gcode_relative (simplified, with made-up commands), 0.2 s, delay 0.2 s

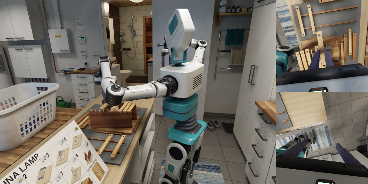R 349 -368 322, 0 0 -100, 0 -100 0, 128. L 385 376 220, 0 1 -100, 92 39 1, 20. Base. Camera -419 1098 647, 57 -75 -33, -80 -60 -3

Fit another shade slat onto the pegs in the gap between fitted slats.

T2 G91 G1 X-8.1 Y-30.8 Z-10.8 A0.0 B0.0 C0.0 S9.7
